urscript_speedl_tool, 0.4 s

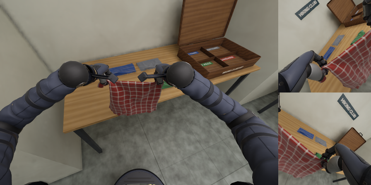R 91 381 385, 0 98 21, -7 -21 97, 0, tips 16 42 123, 24 54 125, 6 54 124, -10 43 56, -22 42 51. L -151 379 383, 0 98 22, -13 21 -97, 0, tips 16 -42 122, 23 -55 124, 6 -53 123, -10 -43 56, -22 -41 51. Base. Head 0 50. Camera 741, 0 77 64, 100 0 0

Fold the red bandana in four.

speedl(in_tool([0.000, 0.000, 0.000, 0.00, 0.00, 0.00]), a=5) # right
rq_move(255) # right
set_thumb([0.000, 0.000, 0.000]) # right
set_index([0.000, 0.000, 0.000]) # right
set_middle([0.000, 0.000, 0.000]) # right
set_ring([0.000, 0.000, 0.000]) # right
set_little([0.000, 0.000, 0.000]) # right
speedl(in_tool([0.000, 0.000, 0.000, 0.00, 0.00, 0.00]), a=5) # left
rq_move(255) # left
set_thumb([0.000, 0.000, 0.000]) # left
set_index([0.000, 0.000, 0.000]) # left
set_middle([0.000, 0.000, 0.000]) # left
set_ring([0.000, 0.000, 0.000]) # left
set_little([0.000, 0.000, 0.000]) # left
set_base([0.000, 0.000, -0.594])
set_head([0.00, 0.00])
